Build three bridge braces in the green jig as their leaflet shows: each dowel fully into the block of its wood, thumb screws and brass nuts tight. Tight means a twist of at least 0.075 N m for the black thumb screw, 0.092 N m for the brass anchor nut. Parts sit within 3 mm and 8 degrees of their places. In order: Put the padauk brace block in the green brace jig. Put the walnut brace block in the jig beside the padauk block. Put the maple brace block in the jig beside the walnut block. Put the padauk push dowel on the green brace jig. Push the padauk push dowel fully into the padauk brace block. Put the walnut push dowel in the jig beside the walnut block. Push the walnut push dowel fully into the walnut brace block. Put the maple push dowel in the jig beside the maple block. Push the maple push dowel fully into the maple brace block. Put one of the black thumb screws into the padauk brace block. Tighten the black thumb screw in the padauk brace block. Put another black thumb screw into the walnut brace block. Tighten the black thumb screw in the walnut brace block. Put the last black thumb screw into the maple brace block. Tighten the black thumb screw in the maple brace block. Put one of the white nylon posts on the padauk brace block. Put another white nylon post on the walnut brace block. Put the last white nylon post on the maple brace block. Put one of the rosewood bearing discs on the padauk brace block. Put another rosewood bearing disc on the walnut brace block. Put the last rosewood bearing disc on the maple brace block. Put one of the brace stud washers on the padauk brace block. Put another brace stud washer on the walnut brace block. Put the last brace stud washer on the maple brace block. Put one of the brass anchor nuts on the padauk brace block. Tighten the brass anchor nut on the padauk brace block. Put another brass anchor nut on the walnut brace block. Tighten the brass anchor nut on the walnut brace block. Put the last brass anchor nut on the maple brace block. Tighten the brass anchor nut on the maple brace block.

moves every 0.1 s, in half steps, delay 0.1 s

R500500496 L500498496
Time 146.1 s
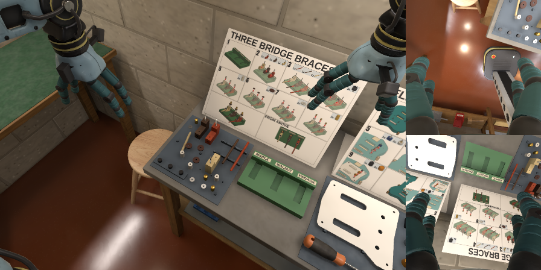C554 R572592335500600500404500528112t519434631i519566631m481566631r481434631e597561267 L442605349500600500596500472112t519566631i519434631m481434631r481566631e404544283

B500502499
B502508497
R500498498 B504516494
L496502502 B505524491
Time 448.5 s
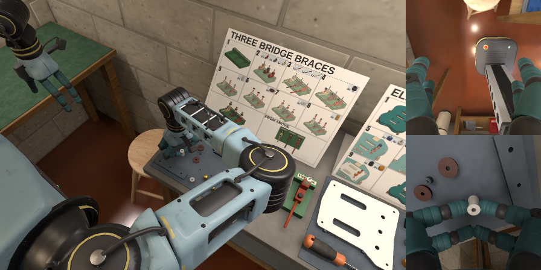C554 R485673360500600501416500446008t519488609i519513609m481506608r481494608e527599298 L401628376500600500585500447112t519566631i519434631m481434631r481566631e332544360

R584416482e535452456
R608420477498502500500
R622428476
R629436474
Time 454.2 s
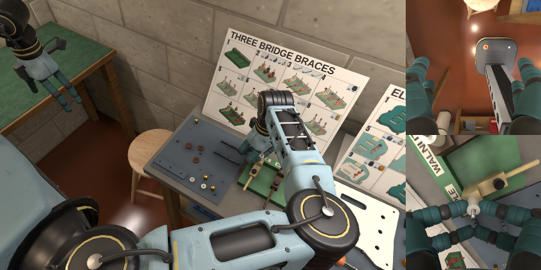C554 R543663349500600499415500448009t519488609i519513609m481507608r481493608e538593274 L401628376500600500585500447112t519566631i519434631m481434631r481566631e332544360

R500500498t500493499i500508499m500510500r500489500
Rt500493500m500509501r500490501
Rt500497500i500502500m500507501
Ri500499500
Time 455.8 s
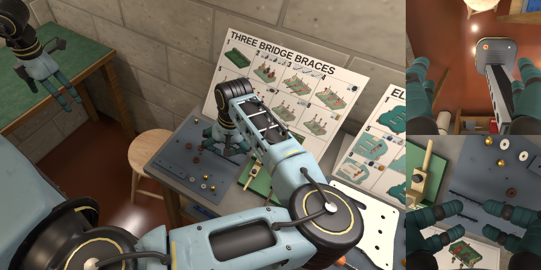C554 R516656348501600500402501518021t519481609i519518609m481519609r481481609e538589275 L401628376500600500585500447112t519566631i519434631m481434631r481566631e332545360

R384564501500588502500e479532554
R406568502500570502500
R434562500500548502500
R463550500500528502500
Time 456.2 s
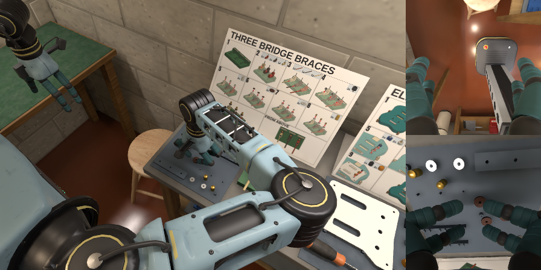C554 R498666349501600500421501561021t519481609i519518609m481519609r481481609e535594284 L401628376500600500585500447112t519566631i519434631m481434631r481566631e332544360

R485532497
R495518497
hold
hold
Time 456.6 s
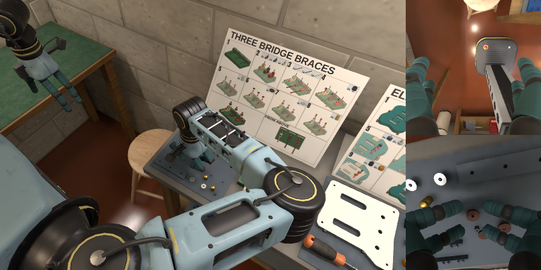C554 R494672349500600499426501568021t519481609i519518609m481519609r481481609e534598286 L401628376500600500585500447112t519566631i519434631m481434631r481566631e332544360

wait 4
R502498498
hold
hold
hold
R500502498
R500506498
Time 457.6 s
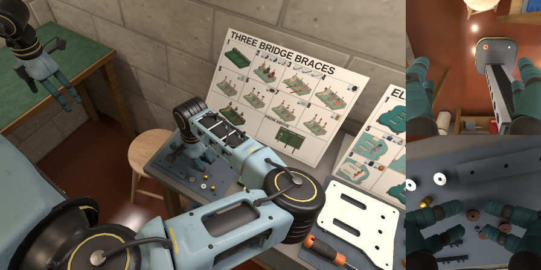C554 R495672349500600500426500568021t519481609i519518609m481519609r481481609e534598286 L401628376500600500585500447112t519566631i519434631m481434631r481566631e332544360

R500510498502500500500
R499512496
R501512496
R501512496
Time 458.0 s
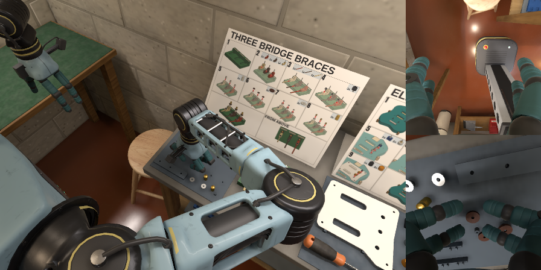C554 R495673349500600500426500567021t519481609i519518609m481519609r481481609e534599286 L401628376500600500585500447112t519566631i519434631m481434631r481566631e332544360

R502512498
R500512498
R500510498
R500510498
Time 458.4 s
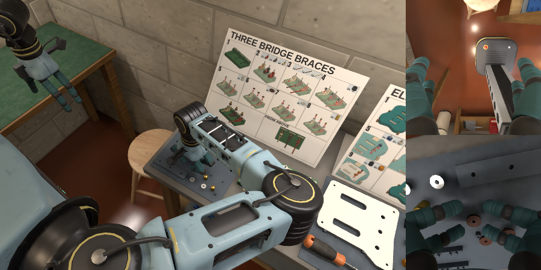C554 R495675349500600500426500568021t519481609i519518609m481519609r481481609e533600286 L401628376500600500585500447112t519566631i519434631m481434631r481566631e332544360

R500510498
R500512498
R500512498
R500510498
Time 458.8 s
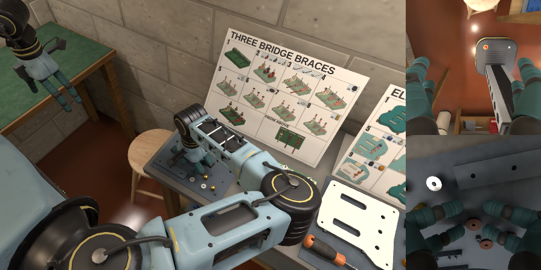C554 R495677349500600500426500568021t519481609i519518609m481519609r481481609e533600286 L401628376500600500585500447112t519566631i519434631m481434631r481566631e332544360

R500508498
hold
R500498498
hold
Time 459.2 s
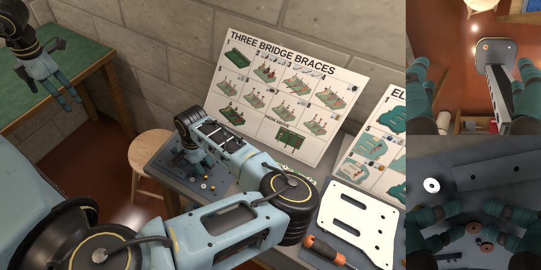C554 R495678349500600500426500568021t519482609i519518609m481519609r481481609e533601286 L401628376500600500585500447112t519566631i519434631m481434631r481566631e332544360

Ri500501501r500500501
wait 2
R500500498
Rt500505500i500495500m500495500r500505500
hold
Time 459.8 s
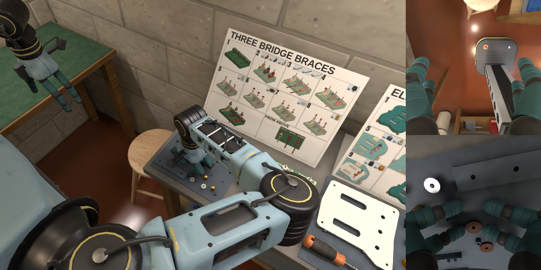C554 R495678349500600500426500568021t519481609i519519609m481519609r481481609e533601286 L401628376500600500585500447112t519566631i519434631m481434631r481566631e332544360

Rt500505500i500495500r500505500
Rt500505500i500495500m500495500r500505500
Rt500505500i500495500m500501500r500499500
Rt500505500i500495500m500501500r500499500
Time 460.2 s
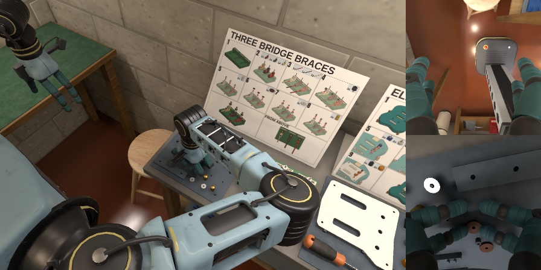C554 R495678349500600500426500568010t519487609i519513609m481515609r481486609e533601286 L401628376500600500585500447112t519566631i519434631m481434631r481566631e332544360

Rt500505500i500495500
Rt500505500i500495500
Ri500495500
Rt500500499i500499498m500498499r500503498
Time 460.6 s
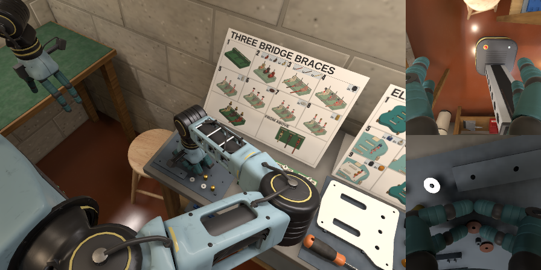C554 R495678349500600500426500568000t519494609i519508609m481515609r481485609e533601286 L401628376500600500585500447112t519566631i519434631m481434631r481566631e332544360

Rt500501498i500497497m500496498r500505497
Rt500501498
Rt500502498m500495498r500505498
Ri500496497
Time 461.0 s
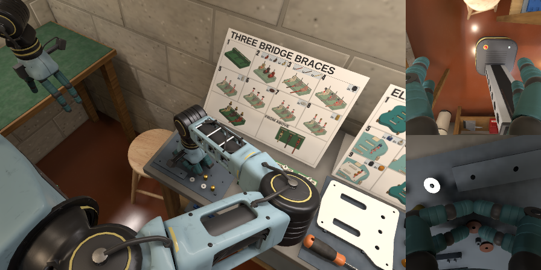C554 R495678349500600500426500568000t519494608i519507608m481514608r481487608e533601286 L401628376500600500585500447112t519566631i519434631m481434631r481566631e332544360

R500500498t500503499m500495498r500505498
R500496498498500500500t500503498i500495497m500494497r500506497
R500490498i500495497
R502476498t500503498i500494496m500493496r500507496
R507460496r500507496
R532438487
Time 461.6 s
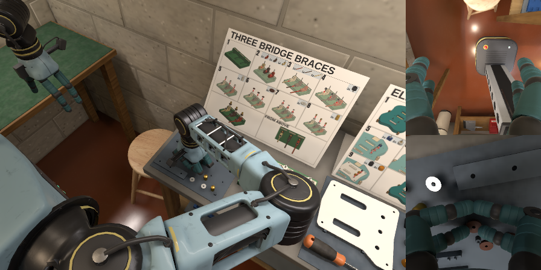C554 R495677349500600500426500568000t519495608i519506608m481513608r481487608e533600286 L401628377500600500585500447112t519566631i519434631m481434631r481566631e332544360

R562420476
R597416465m500493496
R620422458
R635432452
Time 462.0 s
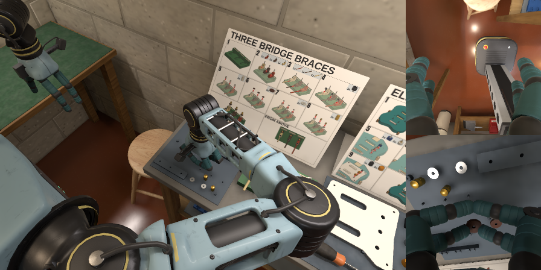C554 R503665346500600500426500567000t519495608i519506608m481513608r481488609e537595279 L401628376500600500585500447112t519566631i519434631m481434631r481566631e332544360

R641440451
R644450448e511470418
R648456447
R650464447
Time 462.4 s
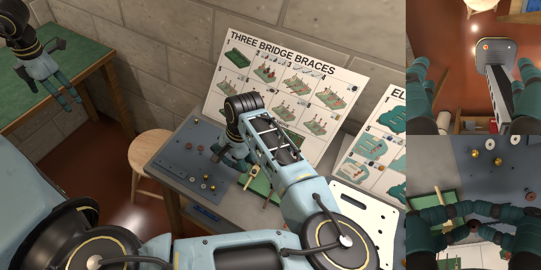C554 R526655339500600500426500567000t519495608i519506608m481513608r481487609e540590264 L401628376500600500585500447112t519566631i519434631m481434631r481566631e332545360

R650470447
R650476447500498498500
R646484448
R631496453
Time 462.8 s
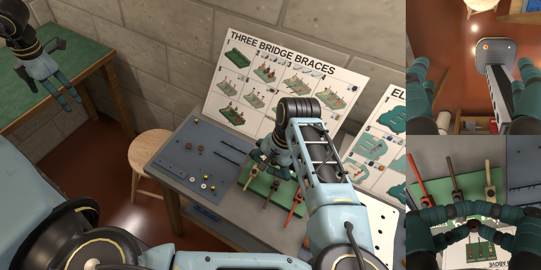C554 R550650330499600500426499567000t519495608i519506608m481513609r481487609e540588255 L401628376500600500585500447112t519566631i519434631m481434631r481566631e332545360

R608506460
R576516471
R545520482
R522516489
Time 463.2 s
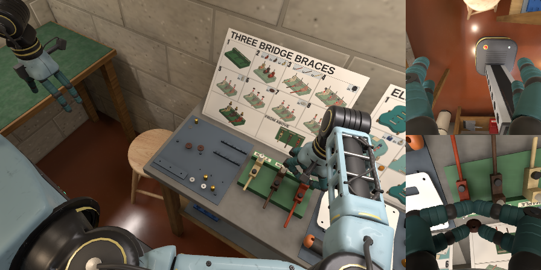C554 R569650324499600500425499567000t519495608i519506608m481513609r481487609e540588253 L401628376500600500585500447112t519566631i519434631m481434631r481566631e332545360

hold
R502502498
hold
hold
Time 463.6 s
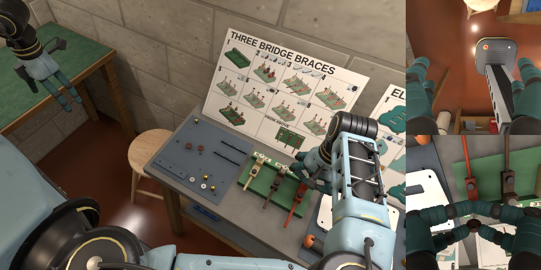C554 R572652323500600500426500567000t519495608i519506608m481513609r481487609e540589254 L401628376500600500585500447112t519566631i519434631m481434631r481566631e332545360

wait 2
R496500499
hold
R496498499
hold
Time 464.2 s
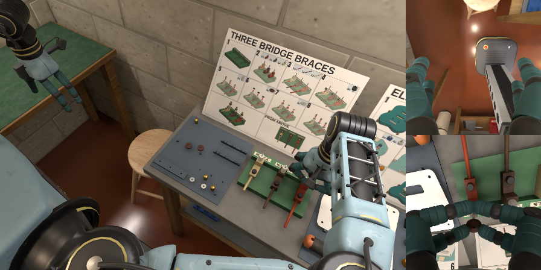C554 R572653323500600500426500567000t519495608i519506608m481513609r481487609e540589254 L401628376500600500585500447112t519566631i519434631m481434631r481566631e332545360

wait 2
R498500500
R498504500502502500500
R500508500
R500510498e500496502
R500510498
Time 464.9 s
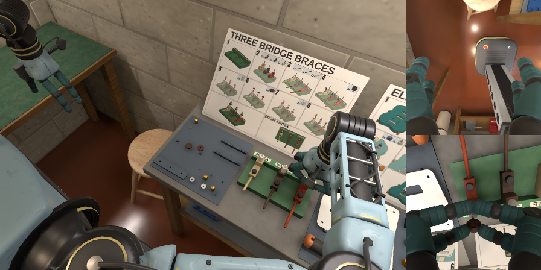C554 R572653323500600500426500567000t519495608i519506608m481513609r481487609e540589254 L401628376500600500585500447112t519566631i519434631m481434631r481566631e332545360

R498510498
R498512500
R498512500
R498512498
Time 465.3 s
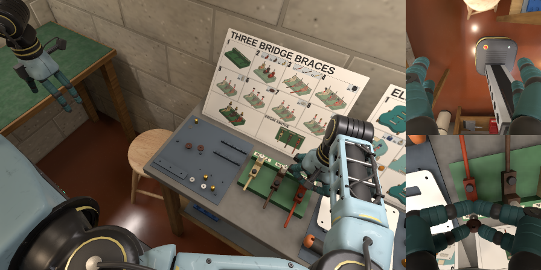C554 R572655323500600500426500567000t519495608i519506608m481513609r481487609e540589254 L401628376500600500585500447112t519566631i519434631m481434631r481566631e332544360

R498512498
R498512498
R498512498
R498510498
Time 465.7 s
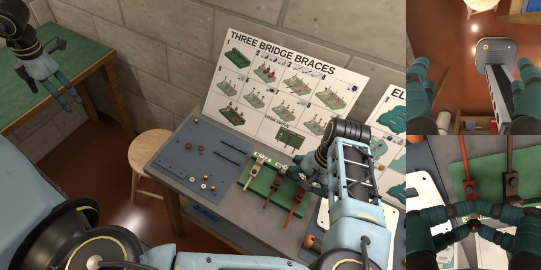C554 R572657323500600500426500567000t519495608i519506608m481513609r481487609e540589254 L401628376500600500585500447112t519566631i519434631m481434631r481566631e332544360

hold
hold
R498498498
hold
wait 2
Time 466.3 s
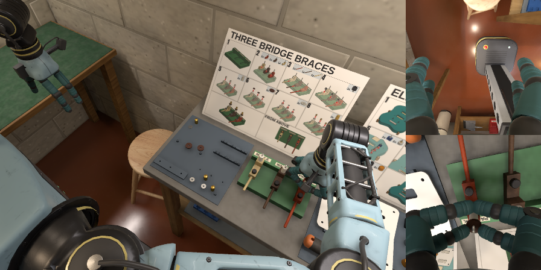C554 R572659323500600500426500567000t519495608i519506608m481513609r481487609e540590254 L401628376500600500585500447112t519566631i519434631m481434631r481566631e332544360

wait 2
R500498500i500495496m500494496r500506496
Rt500497500i500501499m500497498r500502498
Rt500490501i500509501m500503500r500497500
Rt500487501i500512501m500505500r500494500
Ri500511501m500506501r500493501
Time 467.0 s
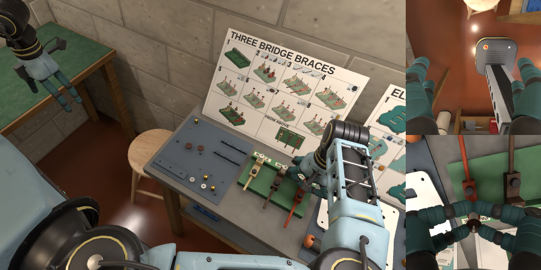C554 R572659323500600500426500567001t519491608i519508608m481513608r481487608e540590254 L401628376500600500585500447112t519566631i519434631m481434631r481566631e332544360

Rm500504501r500496501
Rr500498500
hold
R498496498
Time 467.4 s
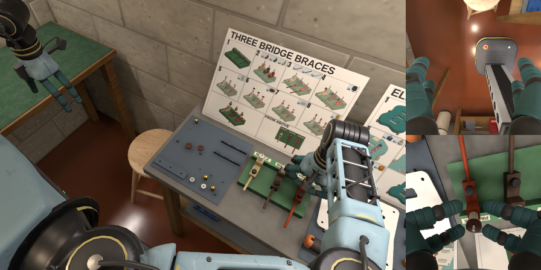C554 R572658323500600500426500567021t519481609i519519609m481519609r481481609e540590254 L401628376500600500585500447112t519566631i519434631m481434631r481566631e332544360

R498486498
R492474502
R476462511
R453460527
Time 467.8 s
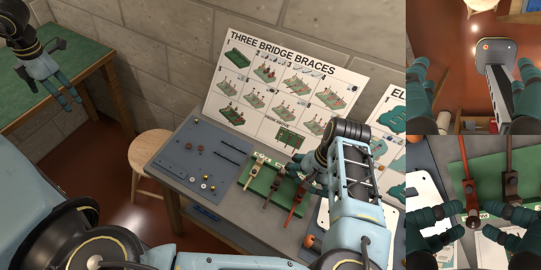C554 R572656323500600501426500567022t519481609i519519609m481519609r481481609e540589254 L401628376500600500585500447112t519566631i519434631m481434631r481566631e332544360

R424468547
R399480565
R383492574
R376502578e499504564
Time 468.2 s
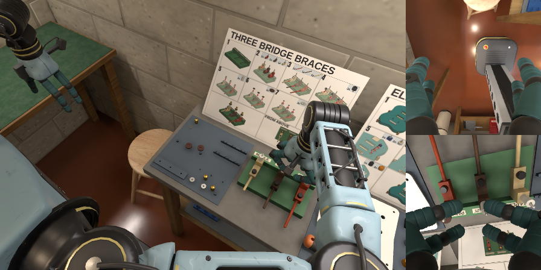C554 R559651331501600501426500567022t519481609i519519609m481519609r481481609e540588256 L401628376500600500585500447112t519566631i519434631m481434631r481566631e332544360

R374508578e496506568
R372514579e493504579
R374520578
R374524578
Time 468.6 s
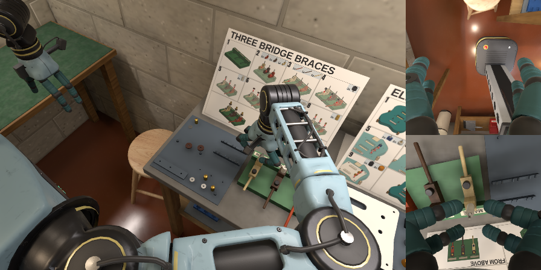C554 R539653345501600500426501568022t519481609i519519609m481519609r481481609e540589267 L401628376500600500585500447112t519566631i519434631m481434631r481566631e332544360

R376532578
R378538578500500502500
R381546575
R394554566e454526592
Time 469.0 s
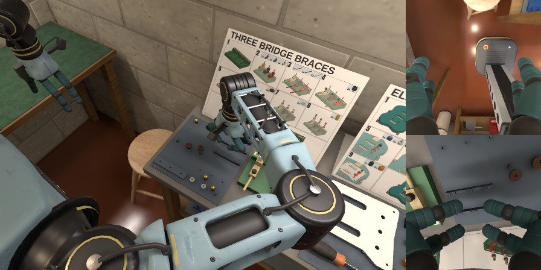C554 R519659358500600500426501568022t519481609i519519609m481519609r481481609e536592282 L401628376500600500585500447112t519566631i519434631m481434631r481566631e332544360

R413558552
R438558536
R465550518
R485536507
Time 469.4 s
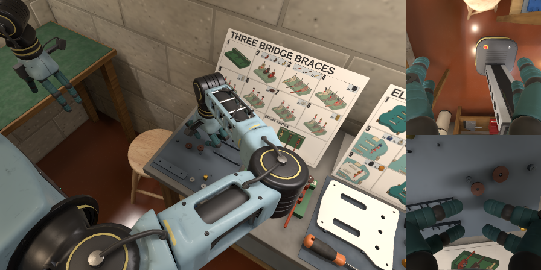C554 R505668367500600499426501568022t519481609i519519609m481519609r481481609e529597295 L401628377500600500585500447112t519566631i519434631m481434631r481566631e332544360

hold
R500508498
hold
hold
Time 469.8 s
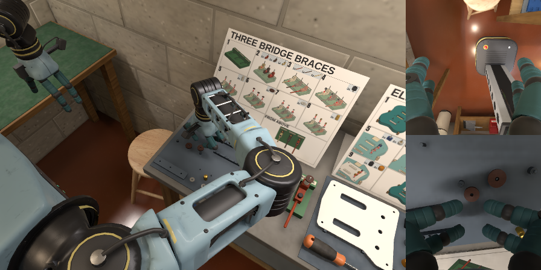C554 R504672368500600500426500568022t519481609i519519609m481519609r481481609e528599297 L401628376500600500585500447112t519566631i519434631m481434631r481566631e332544360

hold
hold
hold
R502500498
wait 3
R501500496
R501504496
R501508496
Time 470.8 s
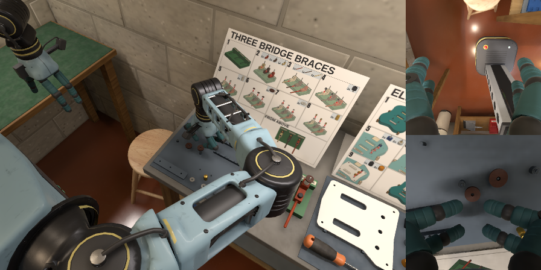C554 R505672367500600500426500567022t519481609i519519609m481519609r481481609e528599297 L401628376500600500585500447112t519566631i519434631m481434631r481566631e332544360

R499510496
R499512496
R499512496
R501512496
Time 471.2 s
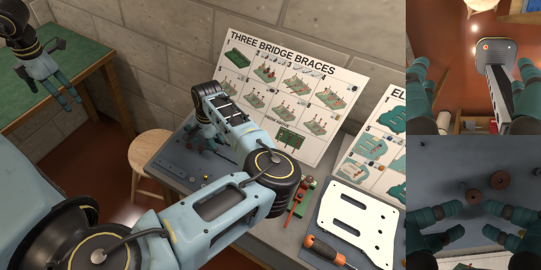C554 R505674367500600500426500567022t519481609i519519609m481519609r481481609e528600296 L401628376500600500585500447112t519566631i519434631m481434631r481566631e332544360

R502510498
R500510498
R500510498
R500510498
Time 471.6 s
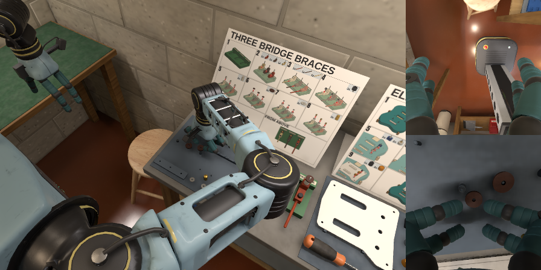C554 R505676367500600500426500567022t519481609i519519609m481519609r481481609e527601296 L401628376500600500585500447112t519566631i519434631m481434631r481566631e332544360

R500510498
R500512498
R500512498
R500510498
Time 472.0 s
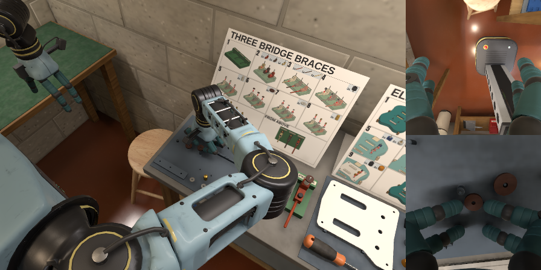C554 R505678367500600500426500567022t519481609i519519609m481519609r481481609e527602297 L401628376500600500585500447112t519566631i519434631m481434631r481566631e332544360

hold
R500498498
hold
hold
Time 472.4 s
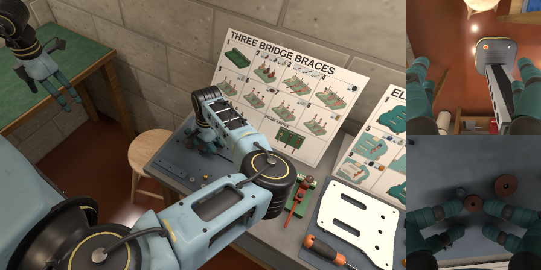C554 R504678367500600500426500567022t519481609i519519609m481519609r481481609e527602297 L401628376500600500585500447112t519566631i519434631m481434631r481566631e332544360

hold
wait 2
R501500496t500505500i500495500m500495500r500505500
hold
Rt500505500i500495500m500495500
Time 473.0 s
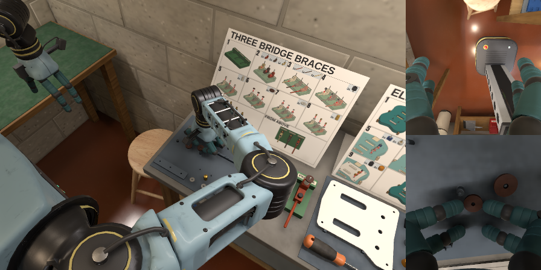C554 R505678367500600500426500567017t519483609i519517609m481517609r481483609e527602297 L401628376500600500585500447112t519566631i519434631m481434631r481566631e332544360

Rt500505500m500495500r500505500
Rt500499500i500501500m500495500r500505500
R500502498m500495500
Rt500498500m500495500r500505500
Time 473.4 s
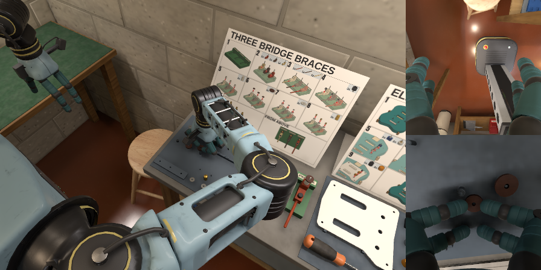C554 R505678367500600500426500567013t519486609i519515609m481511609r481489609e527602297 L401628376500600500585500447112t519566631i519434631m481434631r481566631e332544360

Rm500495500r500505500
R500502498m500495500
Ri500499500m500500499r500500499
Rt500502499i500496498m500498498r500502498
Rt500503498m500498497r500503497
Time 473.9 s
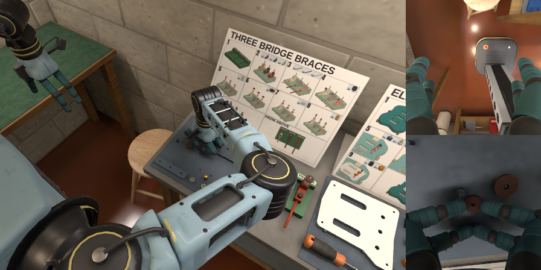C554 R505678367500600500426500567015t519485609i519516609m481506609r481493609e527602297 L401628376500600500585500447112t519566631i519434631m481434631r481566631e332544360

Ri500496498m500497498
Rt500502499
Rr500502499
R502498498i500497499m500497498r500503498
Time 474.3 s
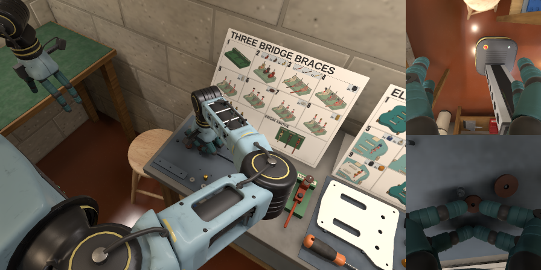C554 R504678367500600500426500567011t519486607i519514607m481506608r481493608e527602297 L401628376500600500585500447112t519566631i519434631m481434631r481566631e332544360

R502492498t500502500m500496498
R502478498t500503499i500496498m500496497r500504497
R505462497t500504498i500495498m500495497r500505497
R524440487i500494497m500494496r500506496
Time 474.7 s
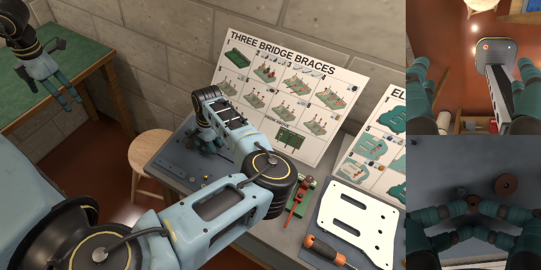C554 R505677367500600500426500567010t519487608i519513607m481506608r481493608e527602296 L401628377500600500585500447112t519566631i519434631m481434631r481566631e332544360

R549420473t500504498
R581410460500498500500
R604414449r500506497
R618424442e537462426
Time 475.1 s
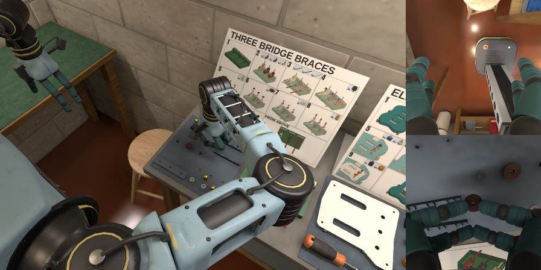C554 R511666364500600501426500567010t519487608i519513608m481505608r481494607e532597291 L401628377500600500585500447112t519566631i519434631m481434631r481566631e332544360

R627434436e533466423
R631442435e527468425
R635448434
R635458434
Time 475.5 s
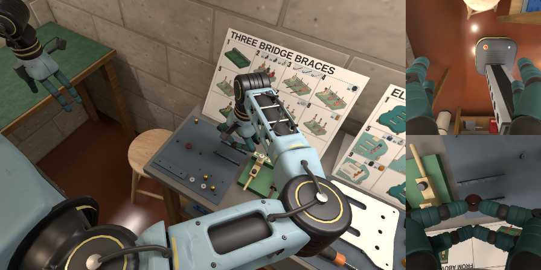C554 R531654354500600501426499567010t519487608i519513608m481505608r481494608e538591278 L401628376500600500585500447112t519566631i519434631m481434631r481566631e332544360

R633466434
R620480439
R603492447
R574504462
